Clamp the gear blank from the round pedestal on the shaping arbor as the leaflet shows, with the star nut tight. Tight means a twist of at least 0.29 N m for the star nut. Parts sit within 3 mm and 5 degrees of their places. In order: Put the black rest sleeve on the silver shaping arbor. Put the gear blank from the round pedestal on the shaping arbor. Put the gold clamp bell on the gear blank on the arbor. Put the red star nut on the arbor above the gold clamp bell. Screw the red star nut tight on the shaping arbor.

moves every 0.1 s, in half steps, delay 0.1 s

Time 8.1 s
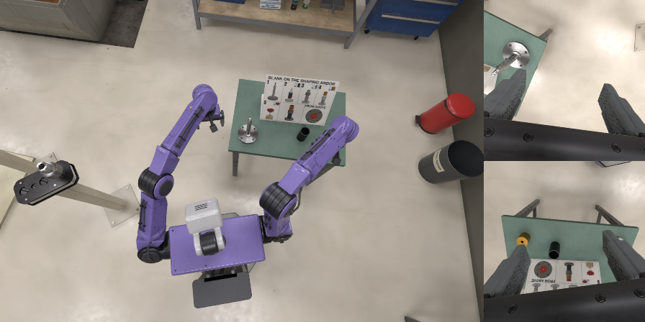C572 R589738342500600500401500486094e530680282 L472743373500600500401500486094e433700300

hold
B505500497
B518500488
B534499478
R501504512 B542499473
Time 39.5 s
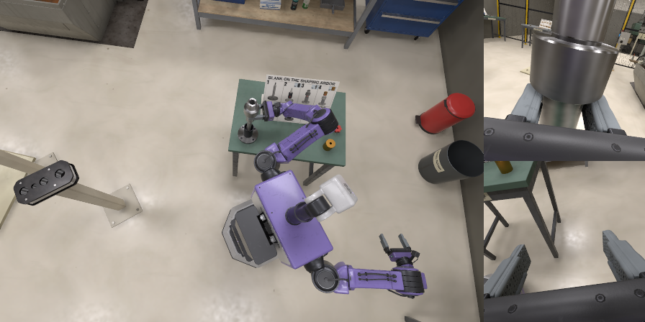C572 R706832258501547588600500499094e656739216 L516790413401497487487500599048e591727370

L500558493500500503500
L501568494
L499582496
L499586496e492572530
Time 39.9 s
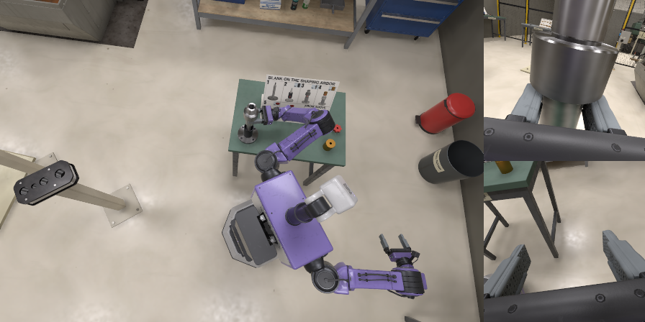C572 R706832258501547589600500499094e656739216 L516802413401496487487501599048e592737374

L499578496e490566527
L499564496e493556518
L499536496
hold
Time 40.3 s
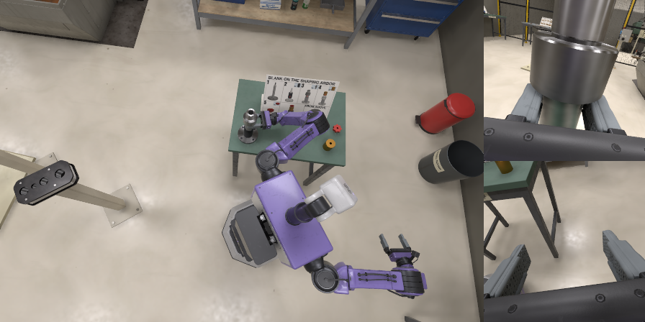C572 R706832258501547589600500499094e656739216 L516815413401497487487500599048e591747377

L499496496
hold
hold
L499512496500500500518
L499528496
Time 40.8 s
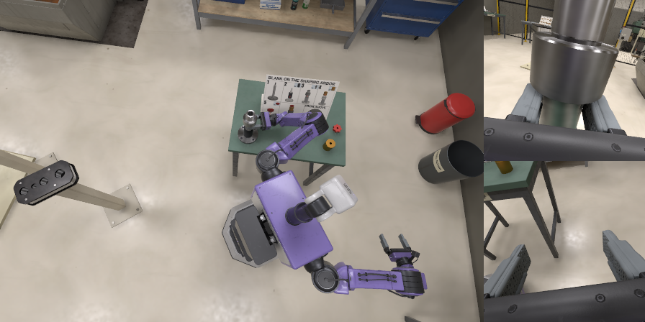C572 R706832258501547589600500499094e656739216 L516816413401497487487500599048e591748377

L499550496
L499558496
L499560496
L499554496
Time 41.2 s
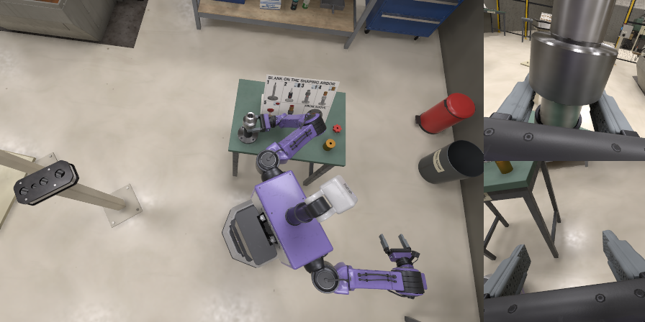C572 R706832258501547589600500499094e656739216 L516825413401499487487500599066e589756379

L499542496
L499530496
L499520496
L501514494
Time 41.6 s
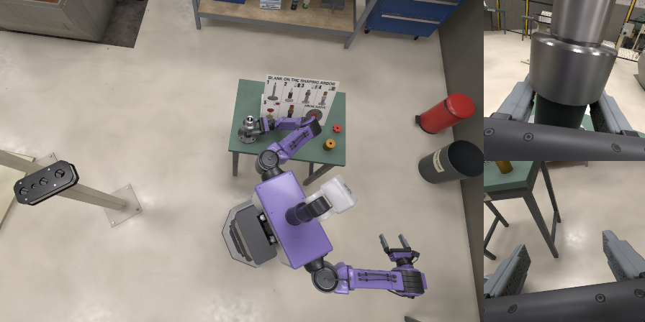C572 R706832258501547589600500499094e656739216 L516833413401498487487500599066e587763379

L515514497
L533512501
L555508507
L576502509500498500500
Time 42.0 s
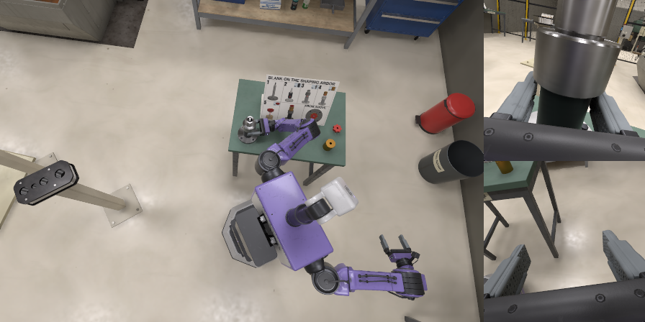C572 R706832258501546589600500499094e656739216 L518835413401497487487500599066e587765379

L601494505501490494500
L622484500503480488500
L645476488506464478500
L660470472510450470500
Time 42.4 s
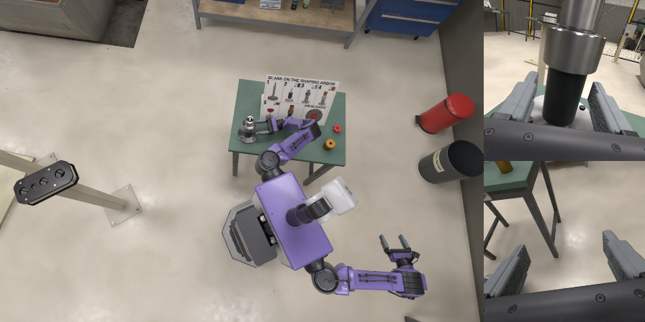C572 R706832258501546589600500499094e656739216 L534834414402501481481500598066e589763378

L672468458513440463500
L679468450516434461500
L684472447520430460500
L688478449526430461500
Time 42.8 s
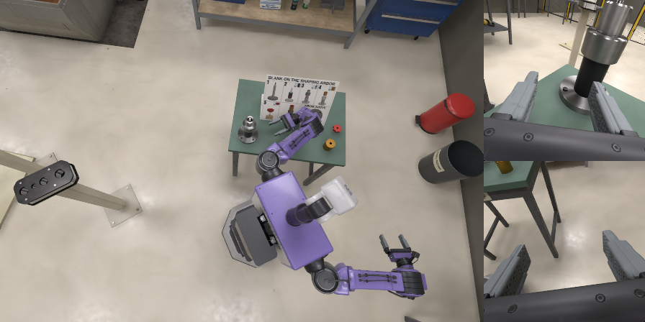C572 R706832258501546589600500499094e656739216 L561830407414521453452499588066e588755380

L690484452532428462500
L693488455536428464500
L695492458540426466500
L699498463542426469500
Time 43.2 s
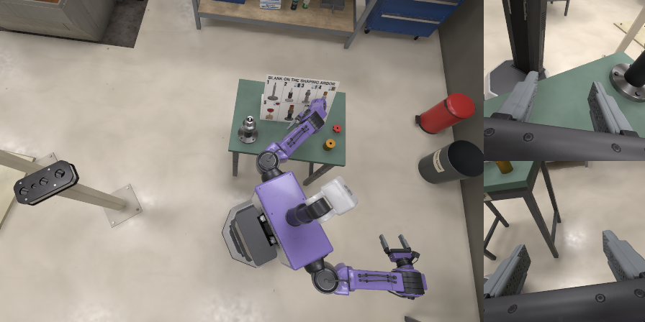C572 R706832258501546589600500499094e656739216 L590827400443546432423499564066e587748382

L697506472547426473500
L695514481551426478500
L684522491553428484500e534474452
L669530497552432487500e539482444
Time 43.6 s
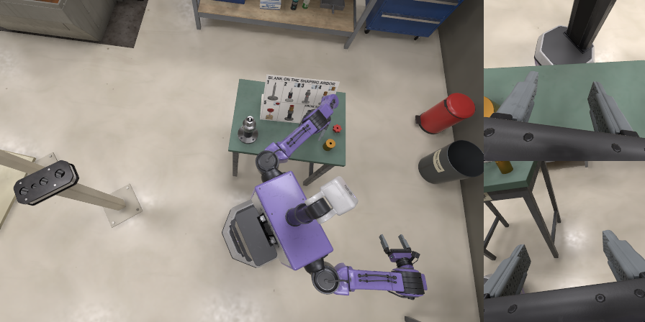C572 R706832258501546589600500499094e656739216 L620829395477569431405498530066e590743377

L638536503548440492500
L608540502542450494500
L571538502535460497500
L544534502526470498500
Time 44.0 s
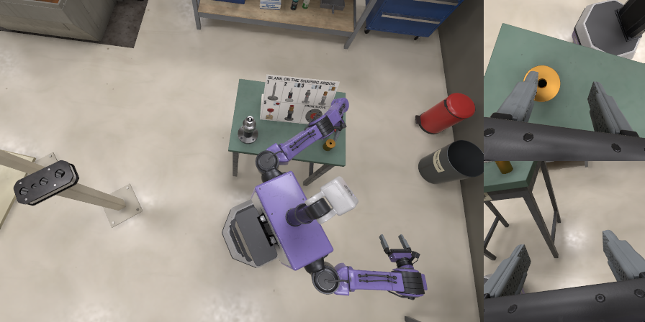C572 R706832258501546589600500499094e656739216 L642834395499585447400499499066e596743370

L521522502517482500500
L510512500510490500500
hold
hold
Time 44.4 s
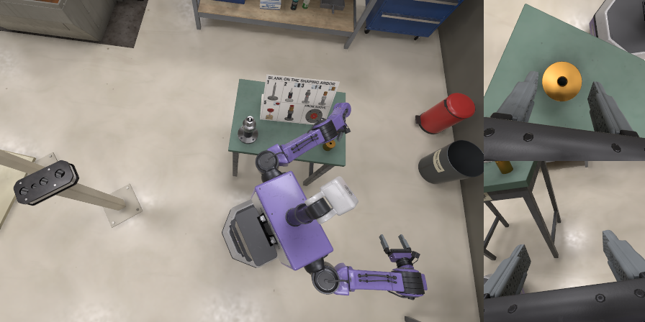C572 R706832258501546589600500499094e656739216 L646838395504589455401499489066e597742367

hold
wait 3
L498502504
L499502506
L498504507
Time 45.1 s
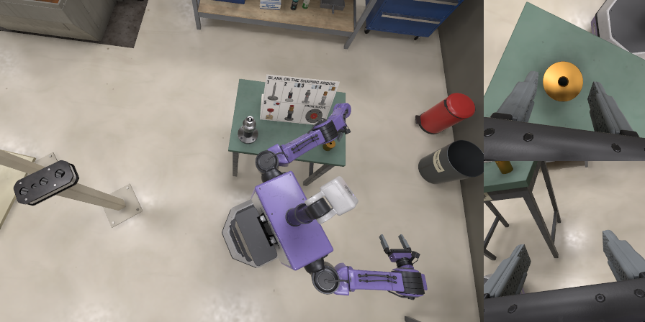C572 R706832258501546589600500499094e656739216 L646838395505590456401499488066e597742367

hold
hold
L500500500
hold
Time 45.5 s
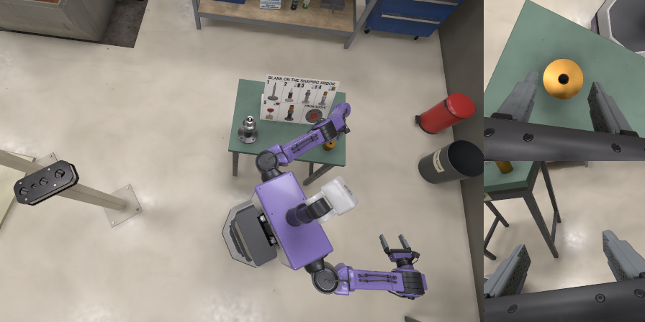C572 R706832258501546589600500499094e656739216 L646838396505590456401499488066e597743367

hold
L501514494500500500515
L501532487
L503552480
L503564478500500497500
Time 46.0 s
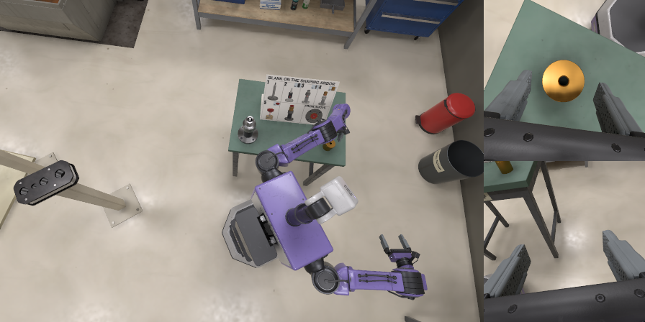C572 R706832258501546589600500499094e656739216 L646842394505590456401499488081e597745367

L503564478
L503558480
L501546484
L500534490500500500500
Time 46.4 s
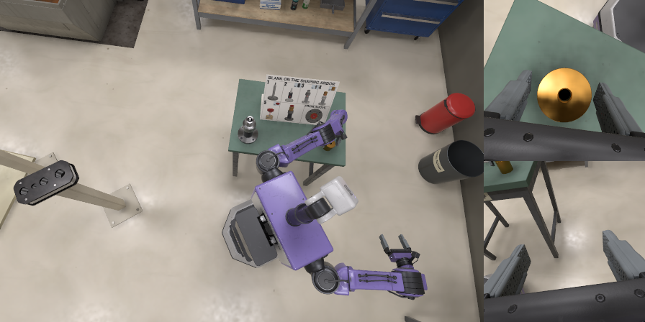C572 R706832258501546589600500499094e656739216 L646852391505590456401500488081e598751367

L501520494
hold
hold
hold
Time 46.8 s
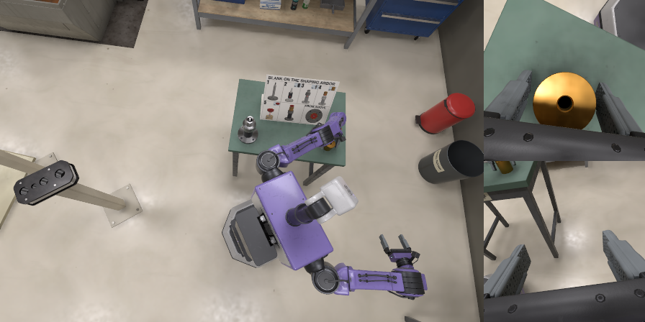C572 R706832258501546589600500499094e656739216 L646854390505590456401500488081e598753367

hold
L500500500500500500460
L500500500500500500460
L500500500500500500460
L500500500500500500490
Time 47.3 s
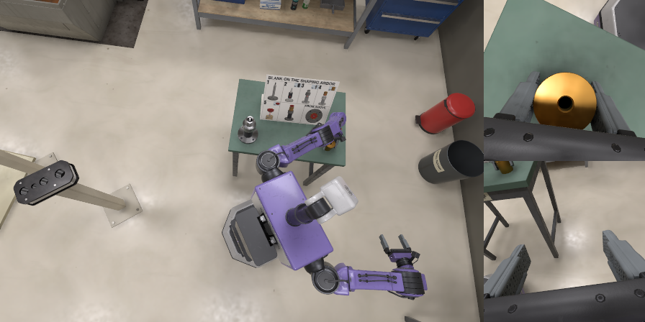C572 R706832258501546589600500499094e656739216 L646854390505590456401500488062e598753367

L500490500500500500490
L500476500500500500490e506480491
L494446502e509454488
L485412506e505420484
L465388516e498396487
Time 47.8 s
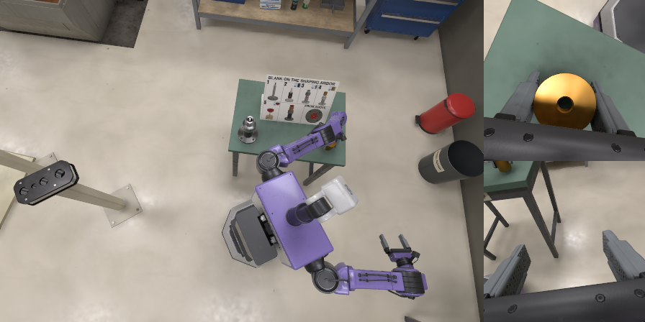C572 R706832258501546589600500499094e656739216 L646849391505590456401500488061e599748365

L439384525500498500500
L413392534
L394406538
L382416539498498501500
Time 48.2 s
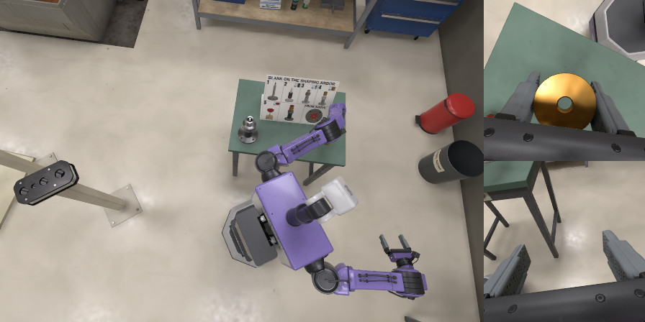C572 R706832258501546589600500499094e656739216 L635832395506590457401501487061e596730364

L377426538e465420503
L373432536498498501500
L369436534
L368438533500498500500
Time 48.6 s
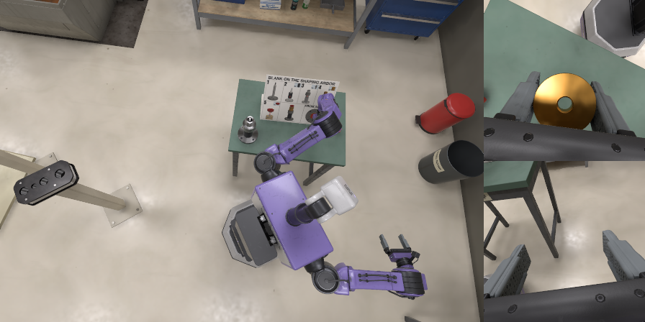C572 R706832258501546589600500499094e656739216 L616821401507590456401501486061e590718365

L366442531500498500500e459446508
L364444528
L363444526500498503500
L363446523500498503500
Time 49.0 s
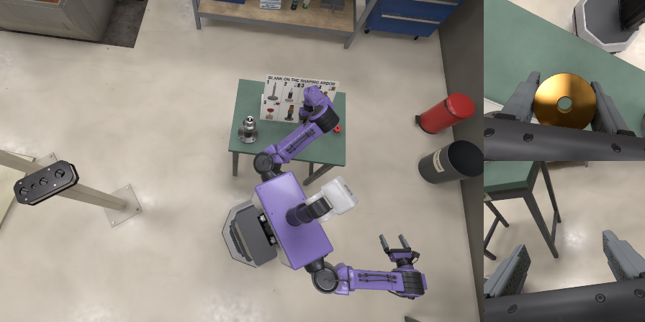C572 R706832258501546589600500499094e656739216 L595813406507590457401501485061e583709366

L364446521e458462511
L361448517498498501500e458466511
L360448516500498500500e458468511
L361448513e455470513
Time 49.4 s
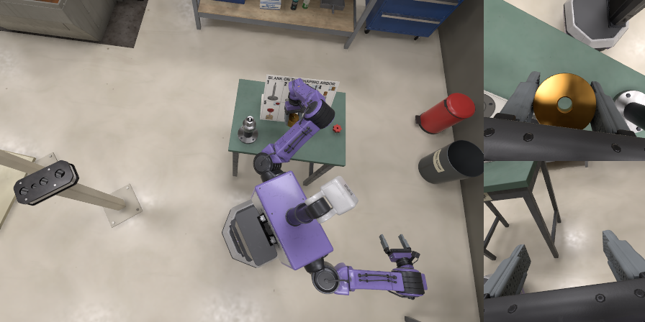C572 R706832258501546589600500499094e656739216 L574805410508590456401501484061e577703368

L361448510500498500500e455472513
L359448507500498503500e453476514
L359448504500496503500e455480516
L358450503e453482517
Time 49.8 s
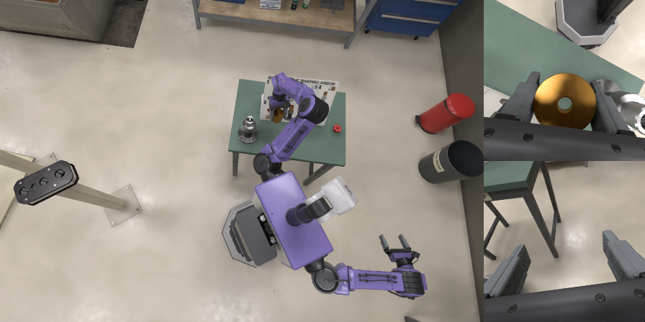C572 R706832258501546589600500499094e656739216 L552797411508590457402501482061e569699370

L358450500e453486520
L365456495500498500500e453488520
L374462494498498501500
L395476493498496501500
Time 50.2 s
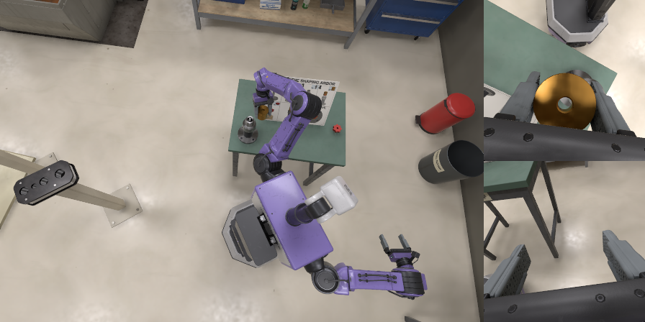C572 R706832258501546589600500499094e656739216 L531791411509590457402501481061e562697373

L421490494
L448500493
hold
L489500498501500502500
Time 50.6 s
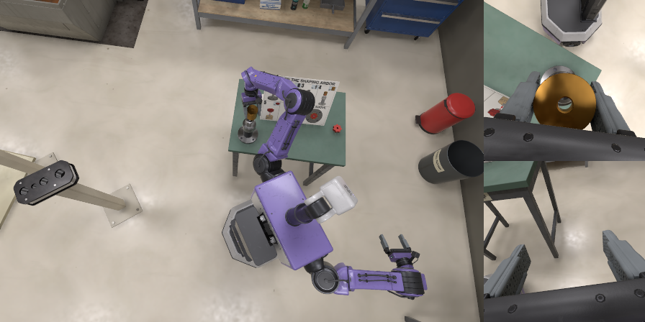C572 R706832258501546589600500499094e656739216 L521790410510589456402500479061e558697376

L496498498
hold
hold
hold
L499512498497500500500
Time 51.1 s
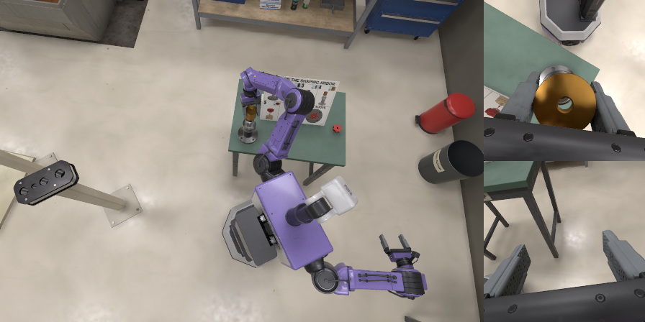C572 R706832258501546589600500499094e656739216 L521790410509590457402500479061e558697376

L499526496493500500500
L499542496
L499548498
L499546498
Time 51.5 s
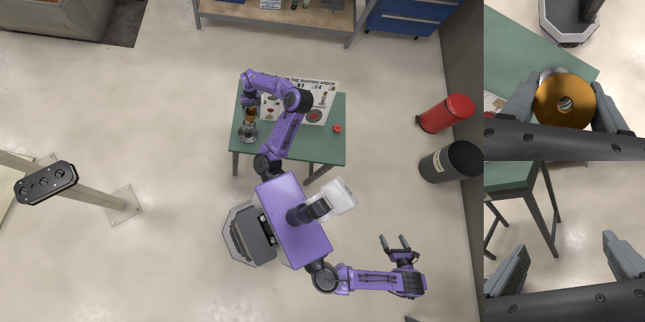C572 R706832258501546589600500499094e656739216 L520795410509588454402499479061e557700380

L499540498e504522522
L499536498
L500538500
L500542500
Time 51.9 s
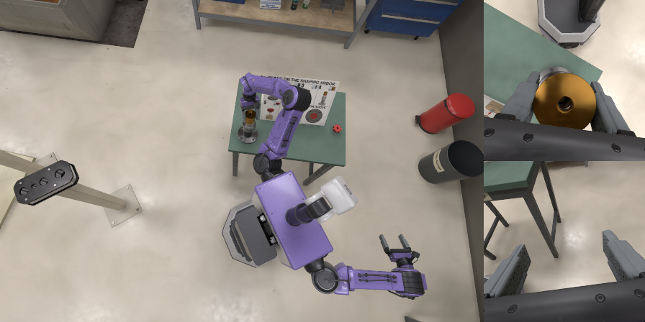C572 R706832258501546589600500499094e656739216 L520802410509588454402499480062e557703383

L501556502
L503564500
L500558500
L500532500
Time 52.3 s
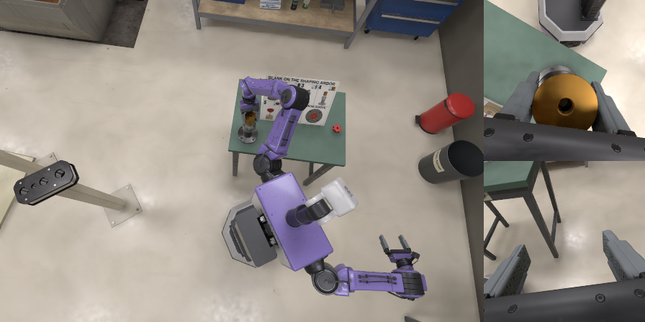C572 R706832258501546589600500499094e656739216 L520810410509588453402499480062e556707386

L499526498
hold
L500506503
hold
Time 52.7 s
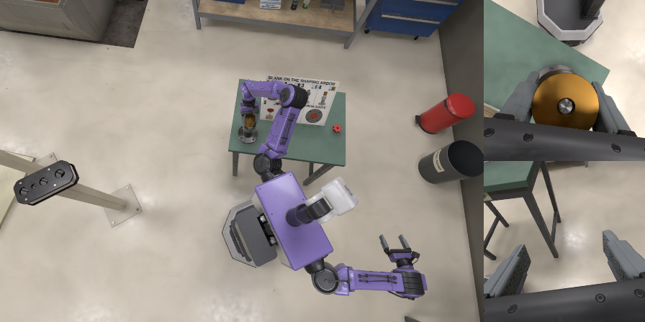C572 R706832258501546589600500499094e656739216 L520814410509588454402499479063e556709388

hold
hold
hold
L500500500500500500531
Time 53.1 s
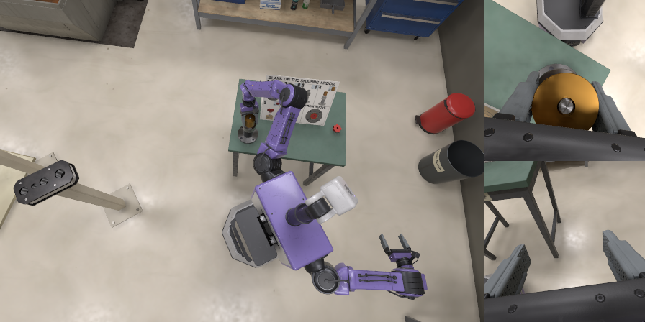C572 R706832258501546589600500499094e656739216 L520814410509588454402499479062e556709388

hold
hold
hold
L500498500
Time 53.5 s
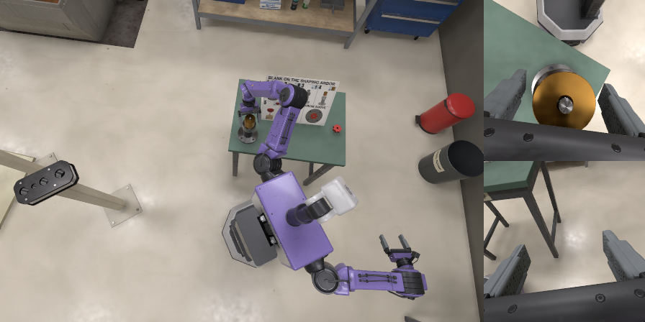C572 R706832258501546589600500499094e656739216 L520814410509588454402499479093e555709388

L498482504
L499462508
L496438515
L499418518500498500500e504470472
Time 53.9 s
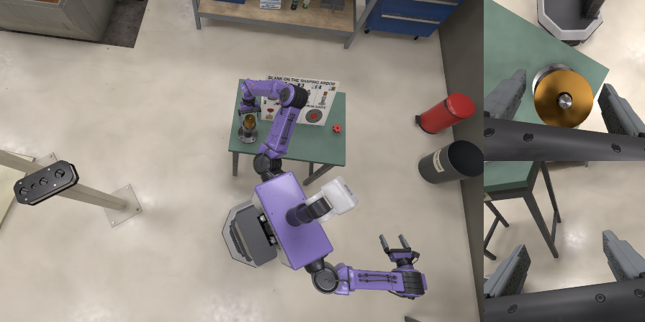C572 R706832258501546589600500499094e656739216 L520810411509588454402499479093e555707386

L515402524500488500500e504464465
L542400526498478501500e508460460
L584420523497466500500e514462458
L619446520497460500500e521470457
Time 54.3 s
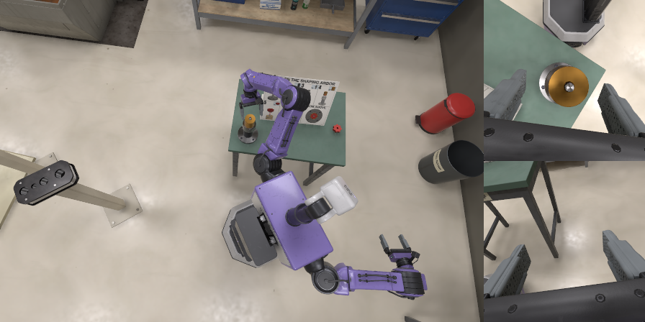C572 R706832258501546589600500499094e656739216 L525795415513588455405499470093e557701380

L645476515498456497500e529480461
L655498512499456498500
L658514508499456498500
L658524506499458498500
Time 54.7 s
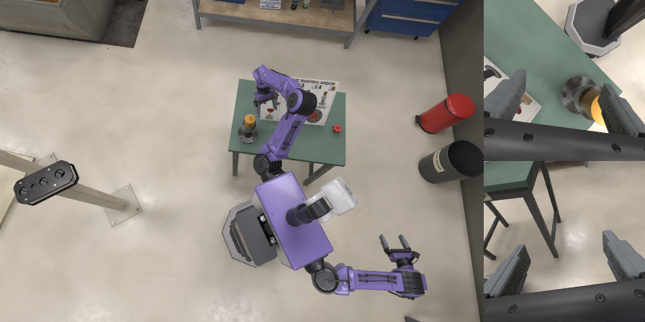C572 R706832258501546589600500499094e656739216 L548793417523588459414499449093e562698375

L658530506498460497500e537506480
L656536507499460496500e540512483
L655540505499460496500e544518485
L654546506500460497500e543520488
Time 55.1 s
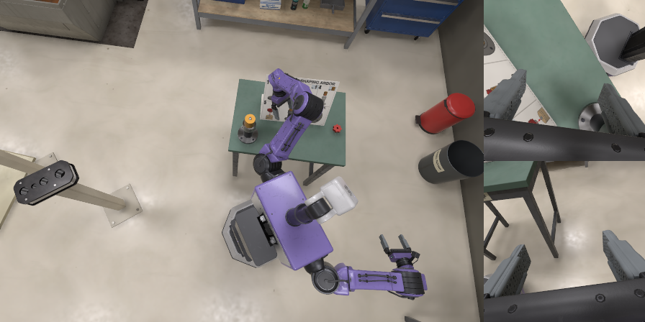C572 R706832258501546589600500499094e656739216 L572798418532588464427499432093e568700372

L652550505500460497500e545524490
L651552506500460497500e546530491
L650556504500460497500e548536492
L648558505500460497500e550540493
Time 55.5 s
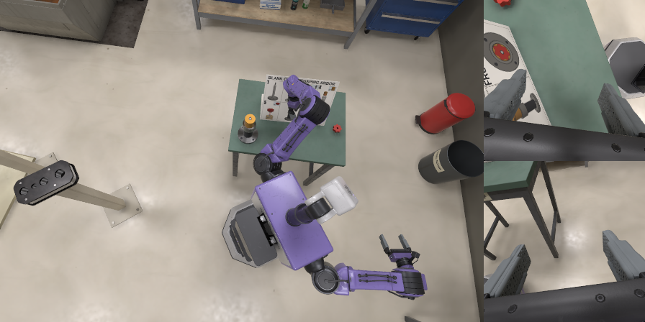C572 R706832258501546589600500499094e656739216 L596806419540587472443500418093e575704370

L647562504500460497500e551546492
L645564505500460497500e551552492
L644566506500458497500e553558491
L642568507500458497500e553564491
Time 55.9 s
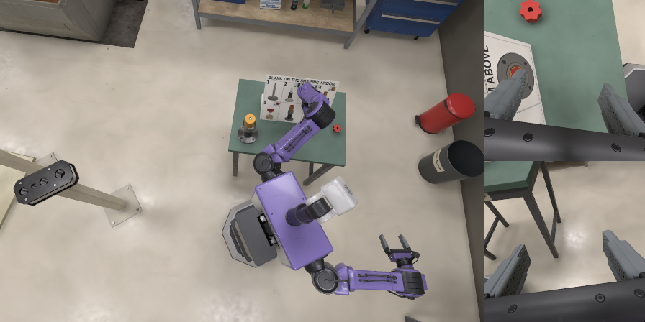C572 R706832258501546589600500499094e656739216 L619815420545587481461500408093e583712369

L641572506500458497500e553570491
L638576505499456496500e552578489
L636580507499456496500
L632582507500454497500
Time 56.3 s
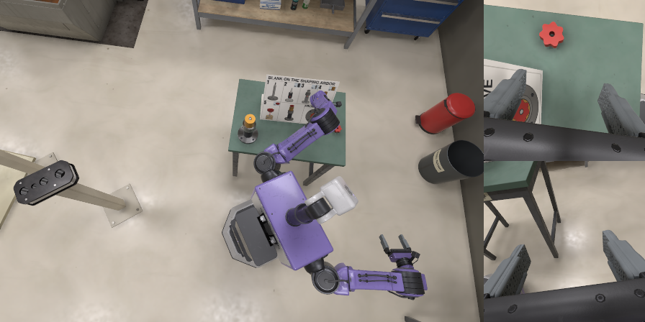C572 R706832258501546589600500499094e656739216 L640827421549586491483499401093e591723367

L619582507500454497500
L602578507500456497500
L574564506502464496500
L550548503502472496500
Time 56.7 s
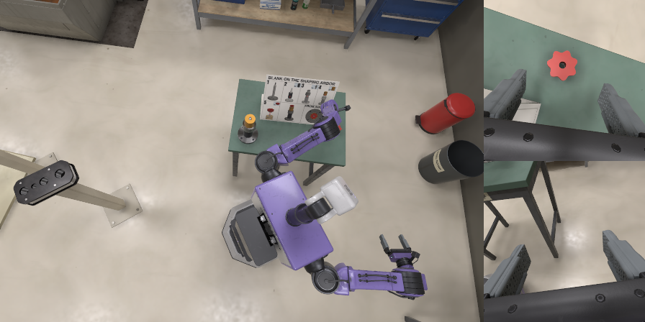C572 R706832258501546589600500499094e656739216 L657839423551586502506499400093e597737366

L526530501
L511516502
hold
L501502502500498500500
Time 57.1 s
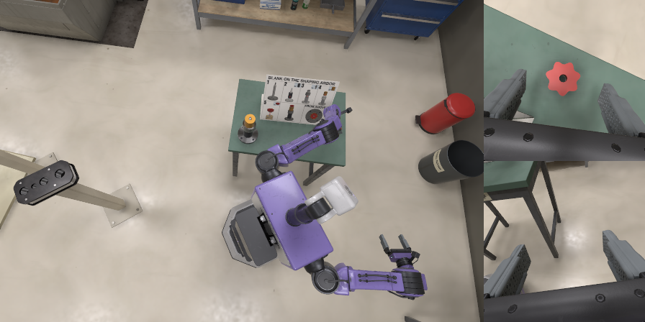C572 R706832258501546589600500499094e656739216 L660842423551586506513500401093e598741365

hold
hold
hold
L506510501500506500483e503520500
L510522503500512500500
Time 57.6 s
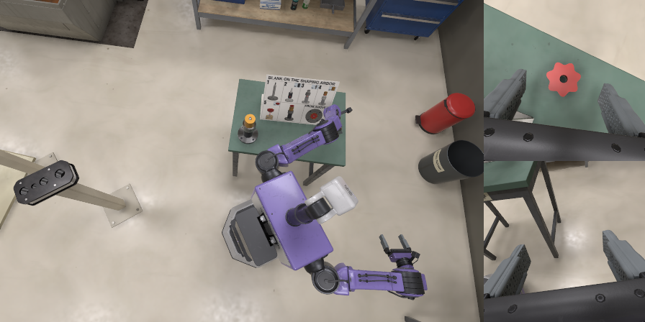C572 R706832258501546589600500499094e656739216 L661843423551586506513500401076e598742365

L517540503500516500500
L520554503500516500500
L521556502500512500500
L518552501502508499500
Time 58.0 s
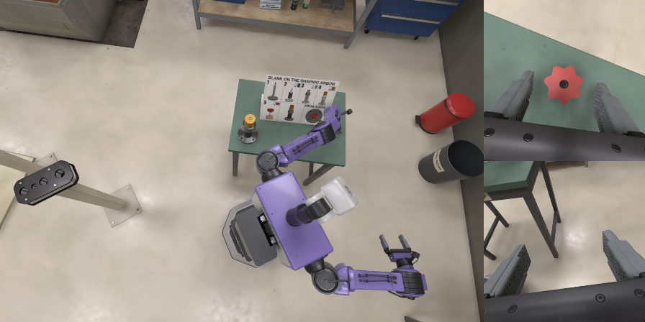C572 R706832258501546589600500499094e656739216 L664850423551586502504500400076e597751368

L516540501502506499500
L510528500
L507516500
hold
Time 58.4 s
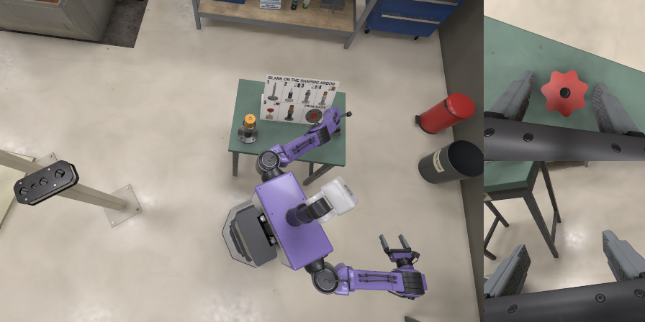C572 R706832258501546589600500499094e656739216 L666855423552586501502500400076e596758369

hold
hold
hold
L500500500500500500460
L500500500500500500460
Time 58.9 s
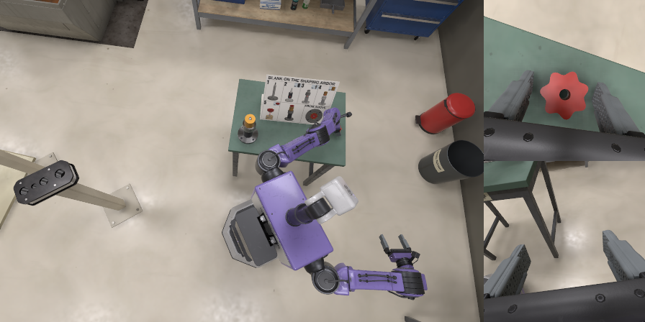C572 R706832258501546589600500499094e656739216 L666856423552586501502500400065e595759370

L500500500500500500460
L500500500500500500490
L500492500500500500490
L500476500500500500490
L490452503500498500500
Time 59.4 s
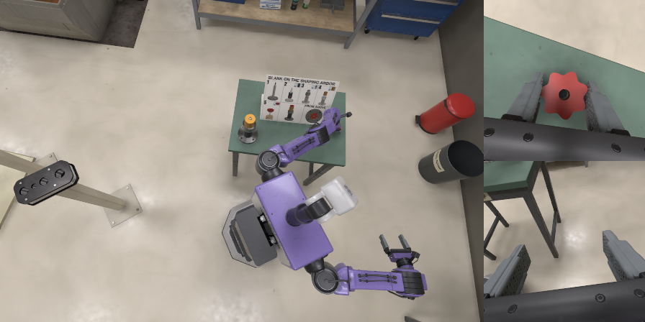C572 R706832258501546589600500499094e656739216 L666855423552586501502500400053e596758369

L471428504500496500500
L442416508500492500500e508390484
L410420509500490500500
L384432511498488501500
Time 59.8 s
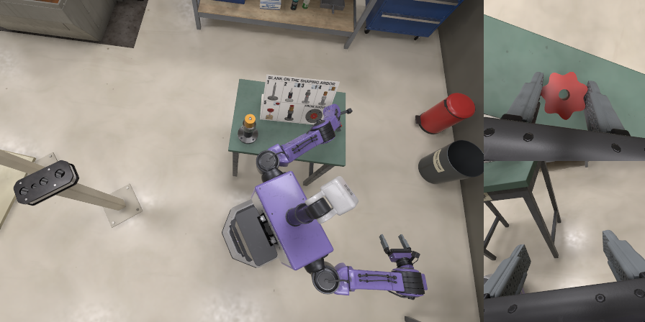C572 R706832258501546589600500499094e656739216 L659843425552585503505501400053e597743368

L368444510498490501500e476394501
L362452507498490501500
L359456507498490501500
L358458503498490501500e460420510
